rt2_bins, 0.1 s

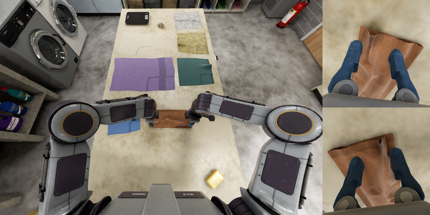R 373 -168 871, -9 0 -100, -100 0 9, 40. L 375 57 872, -9 0 -100, 100 0 -9, 40. Base. Head 0 69. Camera 216 0 1481, 36 0 -93, 0 -100 0

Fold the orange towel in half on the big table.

0 128 128 128 128 128 128 115 128 128 129 128 128 128 114 128 128 128 128 128
